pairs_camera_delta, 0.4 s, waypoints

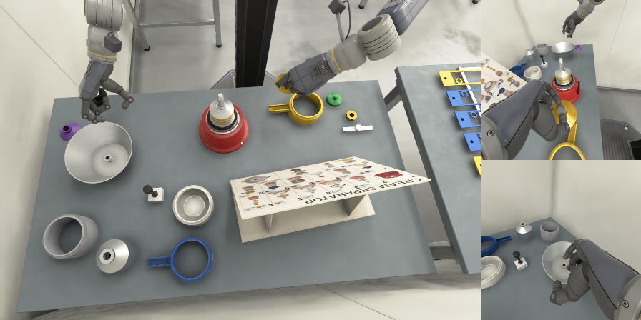R -324 -116 663, 26 65 71, -80 56 -23, 32, tips 15 15 108, 15 80 109, 6 43 74, -10 40 66, -22 39 59. L 131 -222 705, -28 -7 96, 82 -53 20, 11, tips 18 -28 107, 18 -64 108, 6 -45 63, -10 -43 56, -22 -41 51. Base. Camera 791, 2 -33 -94

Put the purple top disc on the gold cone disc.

R: position x=-141 y=+8 z=+51 rotation rx=-0.6 ry=+8.0 rz=+21.9 grip=+1 thumb thumb_x=-1 thumb_y=+0 thumb_z=+0 index index_x=+0 index_y=+0 index_z=+0 middle middle_x=+0 middle_y=+1 middle_z=-1 ring ring_x=+0 ring_y=+0 ring_z=+0 little little_x=+1 little_y=-1 little_z=+1 | L: position x=-138 y=+24 z=-60 rotation rx=-0.2 ry=-0.2 rz=+0.1 grip=-11 thumb thumb_x=-1 thumb_y=-2 thumb_z=-2 index index_x=+1 index_y=+6 index_z=-3 middle middle_x=+0 middle_y=+0 middle_z=+0 ring ring_x=+0 ring_y=+0 ring_z=+0 little little_x=+0 little_y=+0 little_z=+0 | base forward=+0 left=+0 turn_left=+0.0
